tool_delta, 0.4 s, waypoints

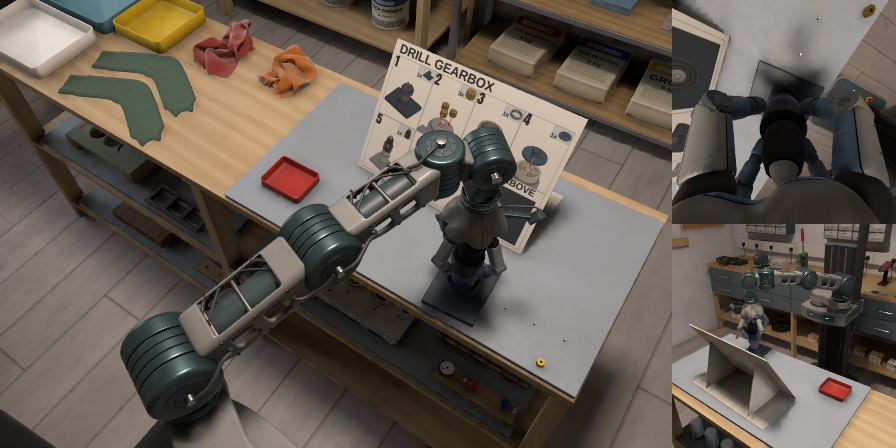R 185 931 612, -1 100 0, -82 -1 -58, 67, tips 0 -44 156, 42 0 156, 0 42 156, -42 0 156. Camera 1063, -5 80 60, 100 6 0

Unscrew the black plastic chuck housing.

R500500503500500500482t500511499i487500498m500487498r513500498
